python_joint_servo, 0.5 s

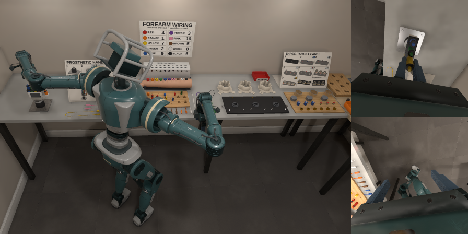R joints 108 91 -102 136 -86 95 -90, 290 -343 1022, 0 0 -100, -71 -70 0, 110. L joints 89 138 -89 69 -90 91 -119, -78 739 1006, 0 0 -100, 76 65 -1, 17. Torso joints 430. Base. Camera -681 -781 2120, 60 38 -71, 58 -81 6
right.servo_j([1.884, 1.592, -1.775, 2.370, -1.499, 1.652, -1.568])
right.gripper.move(0.110)
left.servo_j([1.558, 2.402, -1.546, 1.198, -1.570, 1.593, -2.071])
left.gripper.move(0.017)
torso.move(0.430)
base.move(0.000, 0.000, 0.000)

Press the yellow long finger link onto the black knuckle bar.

right.servo_j([1.881, 1.593, -1.778, 2.370, -1.502, 1.648, -1.568])
left.servo_j([1.600, 2.403, -1.571, 1.200, -1.601, 1.585, -2.070])
left.gripper.move(0.000)
torso.move(0.431)
